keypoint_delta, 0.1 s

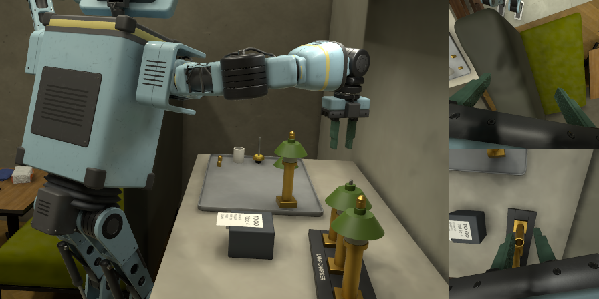R 313 302 1129, 0 100 -1, 97 0 25, 32. L -375 169 1794, 0 100 0, -84 0 54, 110. Base. Camera 1382, 1 28 96, 100 -4 0

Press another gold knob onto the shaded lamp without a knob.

R504500550497500494503500506 L500501500
